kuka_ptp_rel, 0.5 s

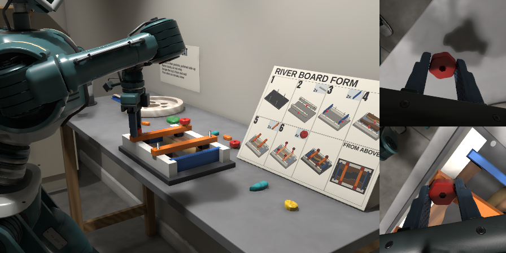R joints 105 -10 -102 98 -77 74 125, 288 129 88, 0 0 -100, 34 94 0, 33. L joints 77 130 -94 96 97 -75 -73, 95 662 57, 0 0 -100, 62 79 0, 34. Torso joints 385. Base. Camera 224 -1055 456, 18 94 -29, 98 -20 -2

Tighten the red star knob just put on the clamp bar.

R: PTP_REL {A1 -0.04, A2 -0.14, A3 -0.01, A4 -0.35, A5 0.32, A6 0.21, A7 0.40}
R: GRIP(51.5)
L: GRIP(0.0)
